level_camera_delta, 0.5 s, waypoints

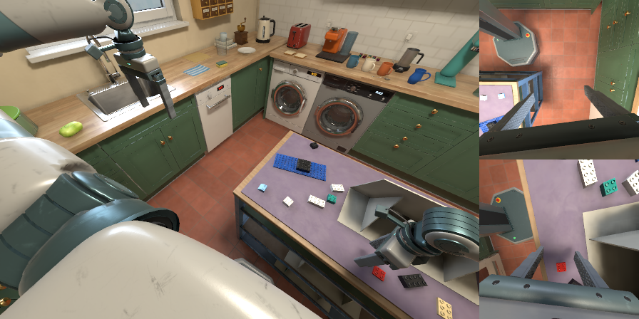R 412 591 91, -1 100 0, 84 0 55, 78. L -290 324 498, 0 100 0, -86 0 51, 128. Base. Camera 1528, 0 78 63, 100 0 0

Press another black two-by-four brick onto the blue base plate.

R603500417499500500500 L500500500 B500500500
